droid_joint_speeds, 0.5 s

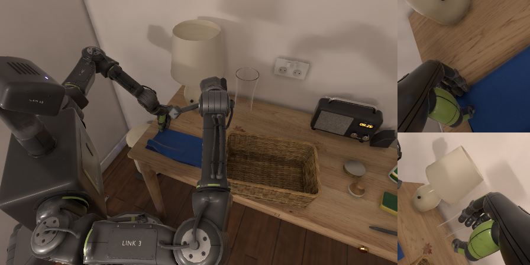R joints 104 32 -77 94 104 -47 -15, 508 38 365, 33 32 -89, 17 91 39, 30, tips 15 24 124, 21 69 126, 4 70 125, -12 70 122, -27 72 109. L joints 101 70 -121 128 58 -78 109, 378 313 31, -17 -18 -97, -69 -68 25, 24, tips 15 -27 124, 21 -66 125, 4 -67 125, -13 -67 121, -27 -69 109. Torso joints 330. Camera 263 -506 863, 23 64 -73, 93 -36 -3

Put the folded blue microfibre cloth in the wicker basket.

[0.13, -0.18, -0.12, -0.15, 0.36, -0.47, 0.04, 0.69, 0.000, 0.000, 0.000, 0.000, 0.000, 0.000, 0.000, 0.000, 0.000, 0.000, 0.000, 0.000, 0.000, 0.000, 0.000, 0.00, 0.00, 0.00, 0.00, 0.00, 0.00, 0.00, 0.75, 0.000, 0.000, 0.000, 0.000, 0.000, 0.000, 0.000, 0.000, 0.000, 0.000, 0.000, 0.000, 0.000, 0.000, 0.000, 0.000]
